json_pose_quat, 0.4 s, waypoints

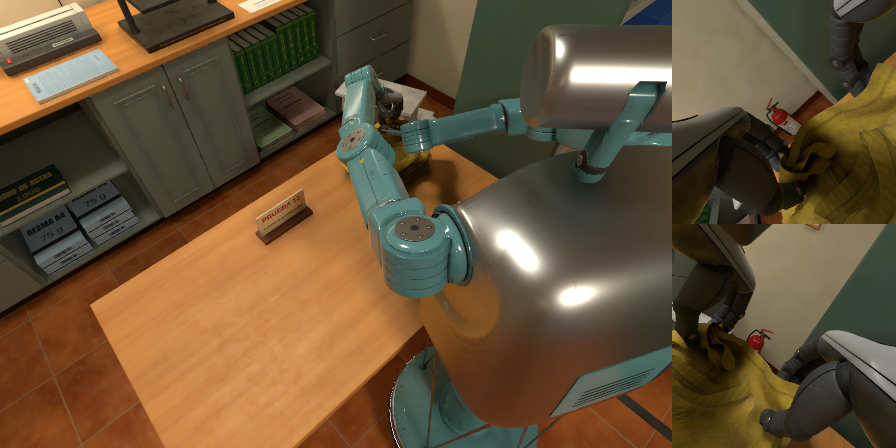R 575 -12 102, 34 -4 -94, 57 -79 24, 34, tips 16 24 124, 21 72 125, 4 75 125. L 688 35 100, 9 -2 -100, -50 87 -6, 22, tips 16 -29 123, 21 -66 124, 4 -67 124. Base. Camera -209 411 880, 59 -13 -80, -27 -96 -5
{"right": {"position": [0.575, -0.012, 0.102], "rotation": [0.077, 0.932, 0.319, 0.158], "gripper": 0.034, "thumb": [0.016, 0.024, 0.124], "index": [0.021, 0.072, 0.125], "middle": [0.004, 0.075, 0.125]}, "left": {"position": [0.688, 0.035, 0.100], "rotation": [0.041, -0.258, 0.965, -0.019], "gripper": 0.022, "thumb": [0.016, -0.029, 0.123], "index": [0.021, -0.066, 0.124], "middle": [0.004, -0.067, 0.124]}, "base": [0.000, 0.000, 0.000]}

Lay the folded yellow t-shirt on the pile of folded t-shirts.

{"right": {"position": [0.584, -0.025, 0.109], "rotation": [0.133, 0.923, 0.319, 0.169], "gripper": 0.036, "thumb": [0.015, 0.022, 0.124], "index": [0.021, 0.071, 0.125], "middle": [0.004, 0.073, 0.125]}, "left": {"position": [0.696, 0.021, 0.107], "rotation": [0.058, -0.258, 0.961, -0.086], "gripper": 0.025, "thumb": [0.015, -0.025, 0.124], "index": [0.021, -0.066, 0.125], "middle": [0.004, -0.063, 0.125]}}
